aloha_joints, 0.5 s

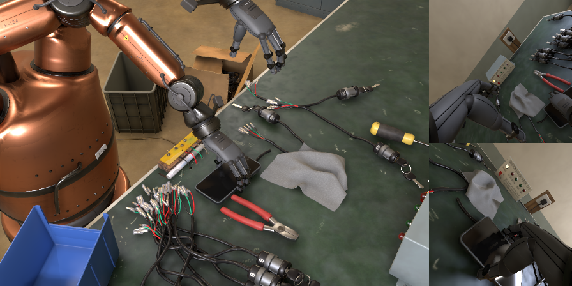R joints -70 94 -53 80 31 13 38, 523 169 13, 7 -1 -100, 99 -9 7, 74, tips 14 -4 104, 17 82 105, 3 82 105, -11 82 102. L joints -1 15 -5 105 -33 24 17, 530 241 281, 0 0 -100, -100 0 0, 81, tips 13 10 103, 18 -89 104, 3 -89 105, -11 -90 102. Torso joints 78. Camera 933 -371 755, -47 55 -69, 79 61 -5
[-0.017, 0.270, -0.080, 1.835, -0.582, 0.414, 0.292, 1.00, 0.013, 0.010, 0.103, 0.018, -0.089, 0.104, 0.003, -0.089, 0.105, -0.011, -0.090, 0.102, -1.227, 1.641, -0.923, 1.404, 0.534, 0.232, 0.671, 0.91, 0.014, -0.004, 0.104, 0.017, 0.082, 0.105, 0.003, 0.082, 0.105, -0.011, 0.082, 0.102, 0.078]

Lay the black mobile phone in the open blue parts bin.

[-0.018, 0.270, -0.080, 1.836, -0.582, 0.414, 0.293, 1.00, 0.013, 0.010, 0.103, 0.018, -0.089, 0.104, 0.003, -0.089, 0.105, -0.011, -0.090, 0.102, -1.236, 1.616, -0.927, 1.420, 0.527, 0.239, 0.664, 0.73, 0.014, 0.023, 0.104, 0.017, 0.068, 0.107, 0.004, 0.074, 0.106, -0.011, 0.079, 0.102, 0.078]
